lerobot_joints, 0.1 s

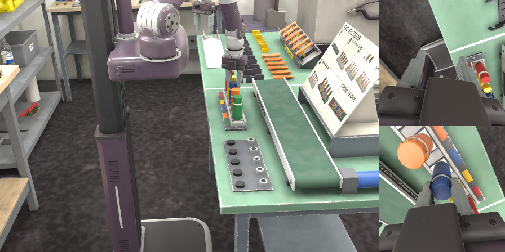R joints -49 48 33 75 0 25 164, 337 128 975, -1 -1 -100, -90 43 0, 33. L joints 57 25 18 114 0 23 0, 244 477 1111, 0 0 -100, 84 -55 0, 57. Torso joints 911. Base. Camera 112 -1519 1683, 2 88 -47, 100 -4 -4
{"right_j1.pos": -48.7, "right_j2.pos": 47.5, "right_j3.pos": 33.4, "right_j4.pos": 75.1, "right_j5.pos": 0.2, "right_j6.pos": 24.5, "right_j7.pos": 164.2, "right_grip.pos": 35, "left_j1.pos": 57.3, "left_j2.pos": 25.0, "left_j3.pos": 17.9, "left_j4.pos": 114.1, "left_j5.pos": -0.2, "left_j6.pos": 22.8, "left_j7.pos": -0.2, "left_grip.pos": 60, "t1.pos": 910.9, "forward.pos": 0.0, "left.pos": 0.0, "turn_left.pos": 0.0}

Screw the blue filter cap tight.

{"right_j1.pos": -48.7, "right_j2.pos": 47.7, "right_j3.pos": 33.4, "right_j4.pos": 75.0, "right_j5.pos": 0.2, "right_j6.pos": 24.6, "right_j7.pos": 164.2, "right_grip.pos": 52, "left_j1.pos": 57.3, "left_j2.pos": 25.0, "left_j3.pos": 17.8, "left_j4.pos": 114.1, "left_j5.pos": -0.2, "left_j6.pos": 22.8, "left_j7.pos": -0.1, "left_grip.pos": 60, "t1.pos": 910.8, "forward.pos": 0.2, "left.pos": 0.0, "turn_left.pos": 0.0}
